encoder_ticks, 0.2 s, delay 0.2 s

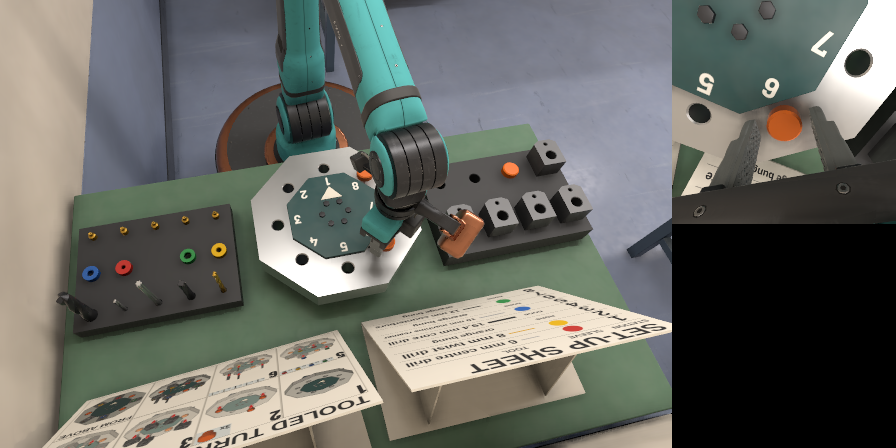R joints -16 -5 112 0 73 -34, 572 149 95, 0 0 -100, -77 64 0, 47. Camera 905 34 777, -47 4 -88, 3 100 3
1863,1990,3321,2046,2880,1664,47

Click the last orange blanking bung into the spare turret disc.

1849,1984,3307,2046,2901,1677,47
